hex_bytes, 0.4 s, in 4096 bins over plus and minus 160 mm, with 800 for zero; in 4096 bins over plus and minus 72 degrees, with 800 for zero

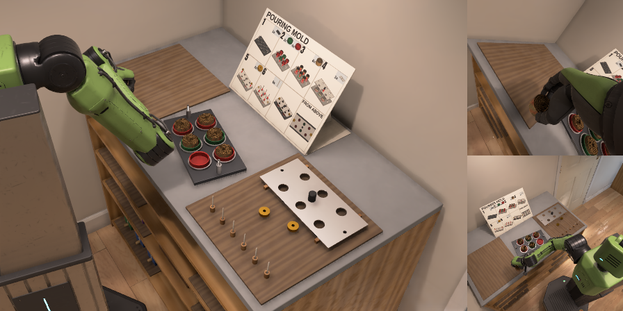R -335 1007 1302, 0 100 0, 48 0 88, 40, tips 15 18 124, 24 73 125, 7 73 125, -10 43 56. Base. Camera 1120, 1 69 72, 100 -1 0

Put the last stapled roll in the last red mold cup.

800800800800800800BCF8008008008008008008008008008008008007FF8007DB
